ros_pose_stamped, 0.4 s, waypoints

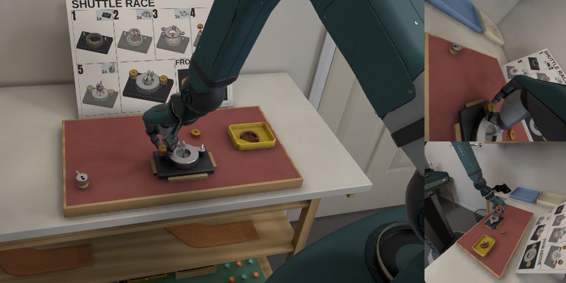R 614 43 76, 6 -17 -98, 96 29 0, 7, tips 12 31 123, 16 61 125, 6 44 65. Base. Camera -46 398 689, 63 -47 -62, -53 -84 9
pose: {position: {x: 0.6141, y: 0.0429, z: 0.0764}, orientation: {x: 0.593, y: 0.800, z: -0.050, w: 0.072}}
gripper: {position: 0.0068}
thumb: {thumb_x: 0.0115, thumb_y: 0.0307, thumb_z: 0.1234}
index: {index_x: 0.0158, index_y: 0.0613, index_z: 0.1247}
middle: {middle_x: 0.0065, middle_y: 0.0436, middle_z: 0.0647}
base: {forward: 0.0000, left: 0.0000, turn_left: 0.000}

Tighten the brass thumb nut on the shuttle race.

pose: {position: {x: 0.6135, y: 0.0420, z: 0.0774}, orientation: {x: 0.694, y: 0.720, z: 0.006, w: -0.002}}
gripper: {position: 0.0000}
thumb: {thumb_x: 0.0213, thumb_y: 0.0648, thumb_z: 0.1073}
index: {index_x: 0.0220, index_y: 0.0287, index_z: 0.1078}
middle: {middle_x: 0.0065, middle_y: 0.0446, middle_z: 0.0631}
